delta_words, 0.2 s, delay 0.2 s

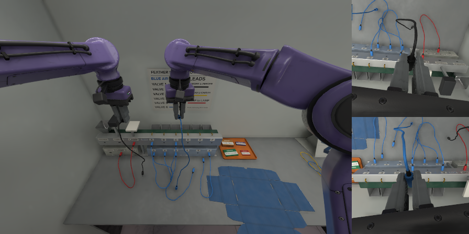R 12 283 374, 0 100 0, -98 0 -17, 13. L -199 278 348, 0 100 0, -99 0 11, 12. Base. Head 0 38. Camera 787, 0 62 79, 100 0 0

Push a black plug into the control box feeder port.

R right 0 close 13 L right 0 close 12 E500500
